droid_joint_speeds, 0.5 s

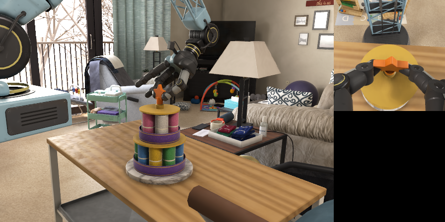R joints 10 41 2 98 0 86 -88, 554 -75 279, -70 13 -70, 18 98 0, 27, tips 0 -27 175, 30 106 171, 0 24 178, -30 106 171. Torso joints 555. Camera -226 -736 473, 75 61 -24, 64 -77 1

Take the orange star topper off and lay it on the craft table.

[0.00, 0.00, 0.00, 0.00, 0.00, 0.00, 0.00, 0.97, 0.000, 0.002, 0.000, 0.000, 0.000, -0.001, 0.000, -0.007, -0.003, 0.000, 0.000, -0.001, 0.000]
